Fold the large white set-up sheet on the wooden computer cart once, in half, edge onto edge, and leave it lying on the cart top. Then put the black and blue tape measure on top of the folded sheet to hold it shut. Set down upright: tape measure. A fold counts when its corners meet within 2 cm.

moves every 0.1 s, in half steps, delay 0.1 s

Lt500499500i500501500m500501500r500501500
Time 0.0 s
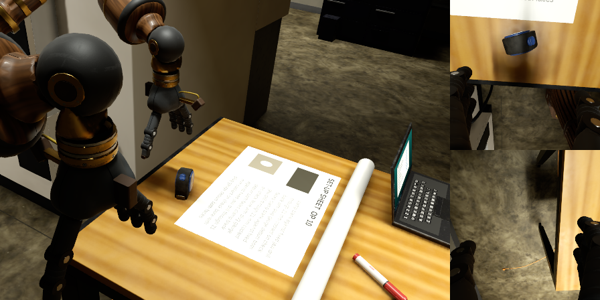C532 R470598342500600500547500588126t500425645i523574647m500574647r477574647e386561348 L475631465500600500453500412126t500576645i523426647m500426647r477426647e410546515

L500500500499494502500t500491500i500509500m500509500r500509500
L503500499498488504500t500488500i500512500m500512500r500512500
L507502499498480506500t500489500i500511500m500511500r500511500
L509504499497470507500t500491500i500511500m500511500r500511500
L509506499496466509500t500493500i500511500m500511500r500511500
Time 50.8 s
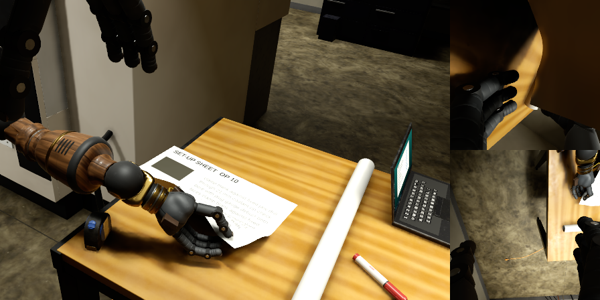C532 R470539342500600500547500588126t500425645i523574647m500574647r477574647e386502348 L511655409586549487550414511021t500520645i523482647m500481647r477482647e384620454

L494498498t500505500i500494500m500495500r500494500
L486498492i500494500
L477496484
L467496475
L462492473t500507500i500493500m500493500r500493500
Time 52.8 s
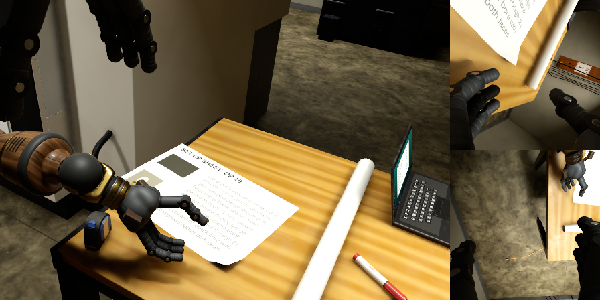C532 R469539342500600500547500588126t500425645i523574647m500574647r477574647e386502348 L495643403586552497551416517080t500549645i523452647m500451647r477451647e370622445

L525472576501466513500
L522482577501464513500
L518486575500466511500
L516488576500466511500
L514490575501464513500
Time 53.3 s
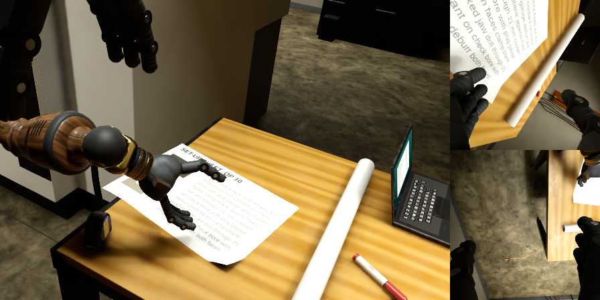C532 R470539342500600500547500588126t500425645i523574647m500574647r477574647e386502348 L501638424576561523553422534098t500558645i523443647m500443647r477443647e382620451

L512490575501464513500
L510490574502466512500
L508490573502466512500
L506490572502466512500
L506490572502466512500
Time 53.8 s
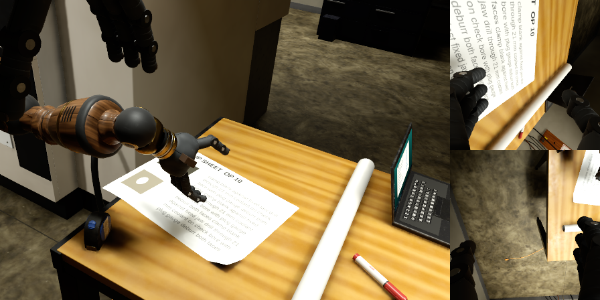C532 R470539342500600500547500588126t500425645i523574647m500574647r477574647e386502348 L503636445557568545547427549098t500559645i523443647m500443647r477443647e395615458

L506490574500464511500
L505490571500466511500
L503492555501474509500
L502492538502482505500
L500494520501490503500
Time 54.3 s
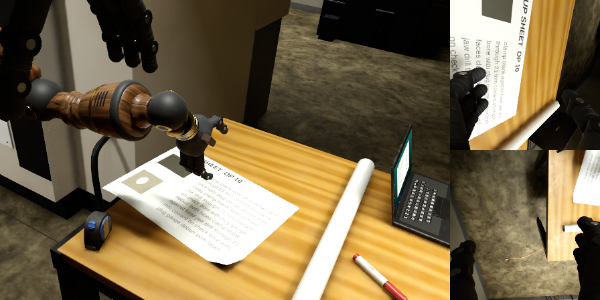C532 R470539342500600500547500588126t500425645i523574647m500574647r477574647e386502348 L504634462538572559538430561098t500559645i523443647m500443647r477443647e406610463

hold
hold
L498500499
L498502499
L500514500
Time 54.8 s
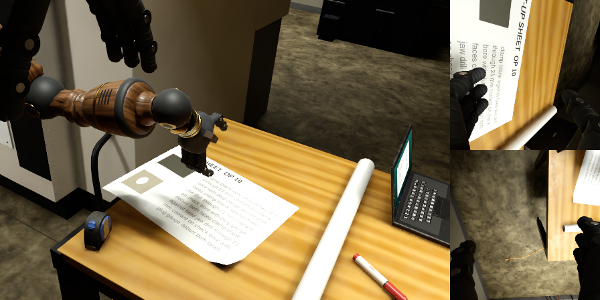C532 R469539342500600500547500588126t500425645i523574647m500574647r477574647e386502348 L503633463537572559538431561098t500559645i523443647m500443647r477443647e406609464

L500530500
L498546499
L497554497
L498548499
L500536500
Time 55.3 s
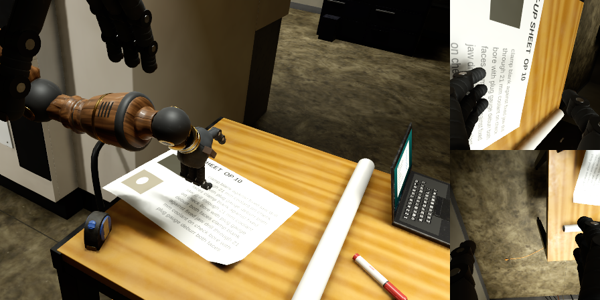C532 R470539342500600500547500588126t500425645i523574647m500574647r477574647e386502348 L503645462536572559538430561098t500559645i523443647m500443647r477443647e404611462

L500528500
L498526499
L497520501
L498514499
L500506500
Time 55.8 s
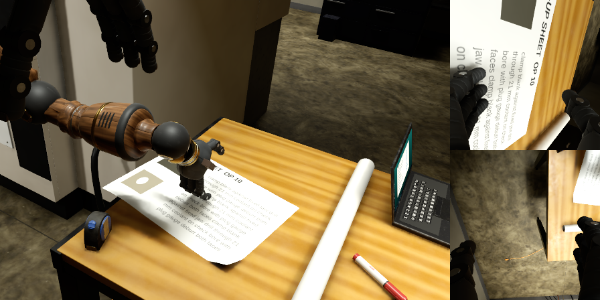C532 R470539342500600500547500588126t500425645i523574647m500574647r477574647e386502348 L503652462537572559538430561098t500559645i523443647m500443647r477443647e403611461

hold
hold
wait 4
L497498501
hold
hold
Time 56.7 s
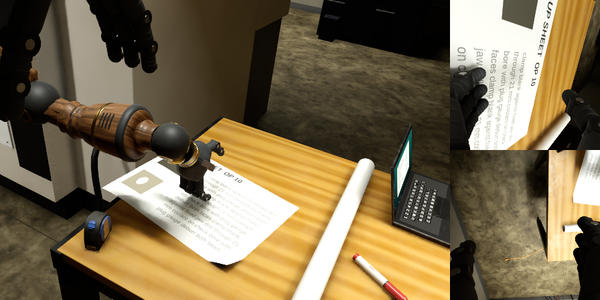C532 R470539342500600500547500588126t500425645i523574647m500574647r477574647e386502348 L503652462537572559538431561098t500559645i523443647m500443647r477443647e403612462

hold
L500502500
L500506500
L498510499
L498512499
L500510500
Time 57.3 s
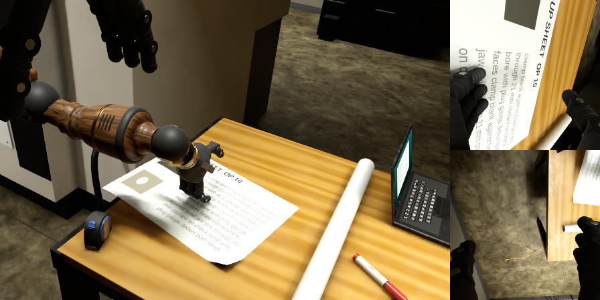C532 R470539342500600500547500588126t500425645i523574647m500574647r477574647e386502348 L503654462536572559538431561098t500559645i523443647m500443647r477443647e403612461

L500510500
L500510500
L500498500
hold
L501500503
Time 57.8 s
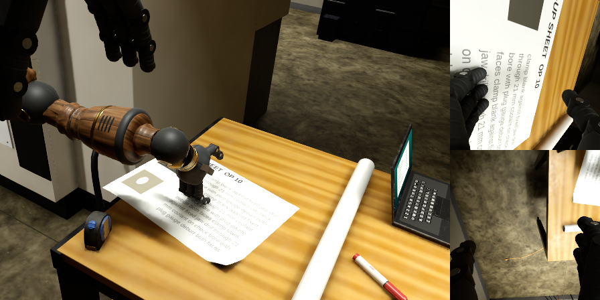C532 R469539342500600500547500588126t500425645i523574647m500574647r477574647e386502348 L503654462537572559538431561098t500559645i523443647m500443647r477443647e403612461

hold
hold
hold
L499502502
L505504504500502500500
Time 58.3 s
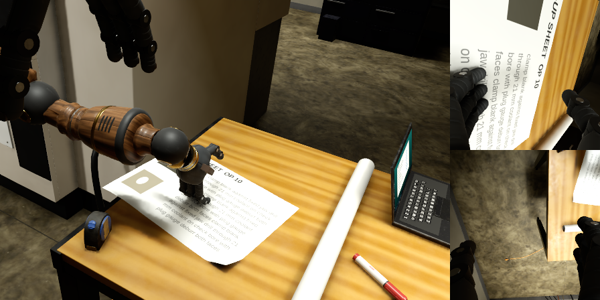C532 R469539342500600500547500588126t500425645i523574647m500574647r477574647e386502348 L503655462537572559538431561098t500559645i523443647m500443647r477443647e403612461

L511504515500508500500
L515504530503516499500
L524504547503526499500
L530504558500534500500
L534504564500536500500m500498499r500498499
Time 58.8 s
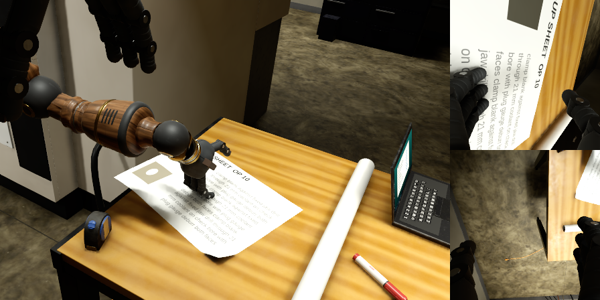C532 R469539342500600500547500588126t500425645i523574647m500574647r477574647e386502348 L509655471547572551548431553097t500559645i523443647m500444647r477443647e402611472

L534504564501536498500i500498499
L532502563501538498500
L530502563500538500500
L531504561500538500500i500498500m500498500
L531504561501536498500
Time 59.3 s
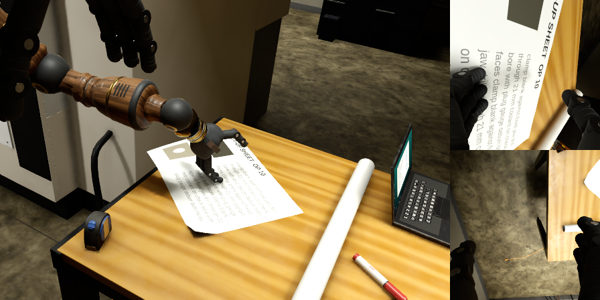C532 R469539342500600500547500588126t500425645i523574647m500574647r477574647e386502348 L518655487561572533564431534098t500559645i523443646m500443646r477443646e401604494

L530504563501536498500m500498500r500498500
L529504560500536500500
L523504549500530500500i500498500
L516504535501520498500
L509502519501510498500m500498500r500498501
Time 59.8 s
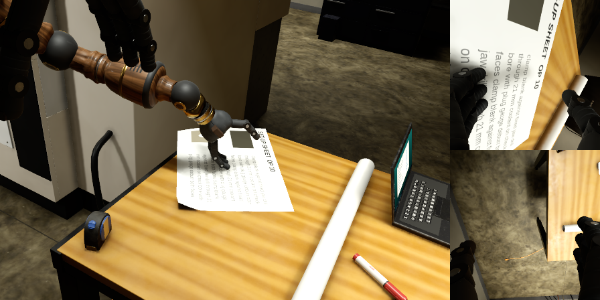C532 R469539342500600500547500588126t500425645i523574647m500574647r477574647e386501348 L524655500568572515570431516098t500559645i523443646m500443646r477442646e402596506

Li500498500
hold
Lr500499500
hold
L499502502
L500488500
L500470500498500499500t500496500i500504501m500504501r500502500
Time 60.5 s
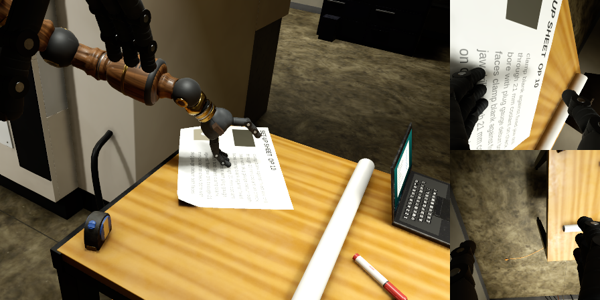C532 R469539342500600500547500588126t500425645i523574647m500574647r477574647e386502348 L524654501568572514571431515099t500559645i523442646m500442646r477442647e402595507

L499454497483490495500t500489500i500512500m500512500r500511500
L497450492463480489500t500489500i500512500m500512500
L495454485450476485500i500511500m500511500r500511500
L493460480441476486500t500495500i500512500m500512500r500511500
L496468474437478484500t500496500i500512500m500512500r500511500
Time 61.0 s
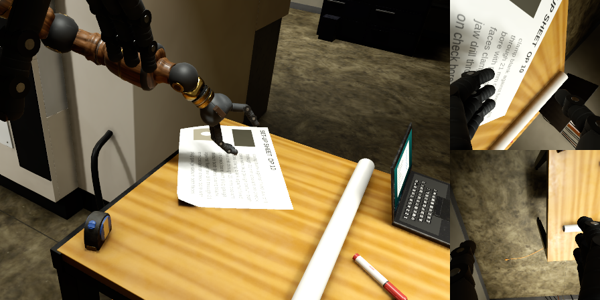C532 R469539342500600500547500588126t500425645i523574647m500574647r477574647e386502348 L524642497574568501558436550074t500548645i523456647m500456647r477456647e399587517

L496474472436482482500t500494500i500512500m500512500r500511500
L495478472435488479500t500492500i500512500m500512500r500512500
L490480472436490477500t500491500i500511500m500511500r500512500
L487482479437492475500t500489500i500505500m500505500r500506500
L483484484437494474500t500488500i500504500m500504500r500505500
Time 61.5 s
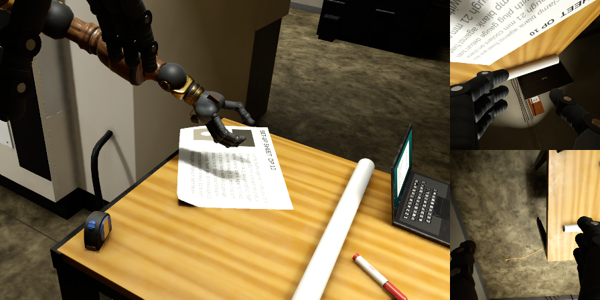C532 R469539342500600500547500588126t500425645i523574647m500574647r477574647e386502348 L522635489586544476540469586048t500539645i523473647m500473647r477472647e393583524

L484490491448496478500t500488500
L486492498463496484500t500498499i500504499m500504499r500504499
L485494500469494487500t500497500i500501500m500501500r500501500
L483492499469494487500t500497500i500501500m500501500r500502500
L474492504457494484500t500497500i500499500m500499500r500499500
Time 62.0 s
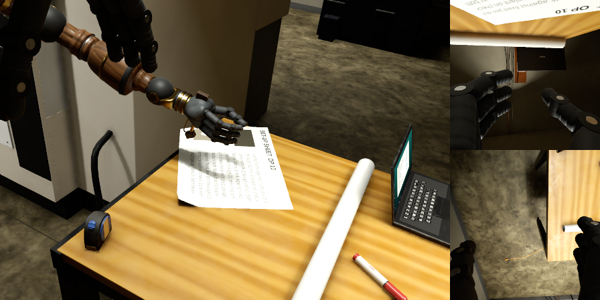C532 R470539342500600500547500588126t500425645i523574647m500574647r477574647e386502348 L519633488593519468532499595037t500530645i523475647m500475647r477475647e388586524

L466492509443492480500i500501500m500501500r500501500
L458494513435490479500t500498500i500499500m500499500r500499500
L454496515434490481500
L454498515433492483500
L452500517433494485500
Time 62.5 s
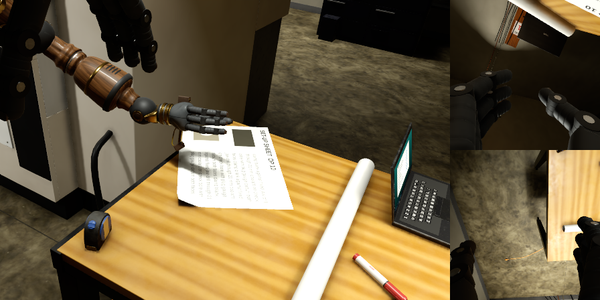C532 R469539342500600500547500588126t500425645i523574647m500574647r477574647e386502348 L508630492596485476529548583035t500527645i523475647m500475647r477475647e380595520

L452504517432496486500
L451506518432496486500
L451508518431498488500
L454510517433498489500
L455512518433500489500
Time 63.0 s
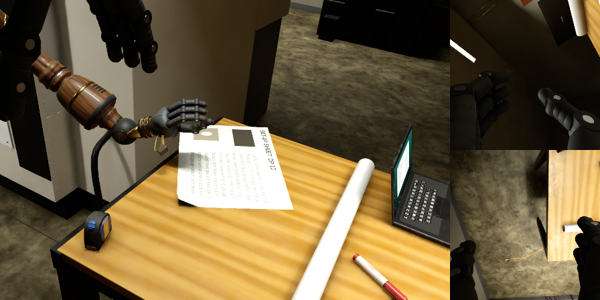C532 R469539342500600500547500588126t500425645i523574647m500574647r477574647e386502348 L494632498593465496534585539035t500527645i523475647m500474647r477474647e372602514

L455514518432502486500
L455516518432502486500
L456516516434502487500
L458518517434504487500
L460520518433504485500
